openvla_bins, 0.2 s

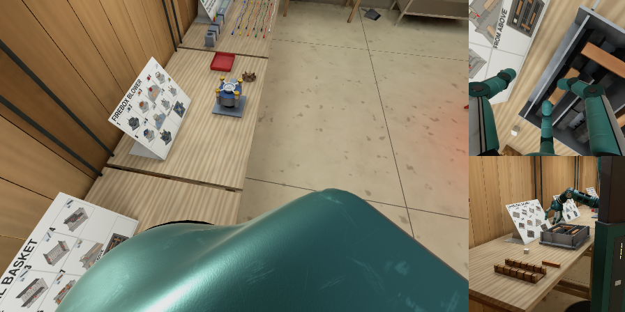R -328 398 605, -24 46 85, 95 31 10, 66, tips 0 -65 152, 25 14 153, -26 15 153. Base. Camera 856, 0 -52 -86

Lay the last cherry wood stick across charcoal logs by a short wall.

129 138 121 126 130 127 114 128 128 128 128 128 128 128 128 128 128 128 128
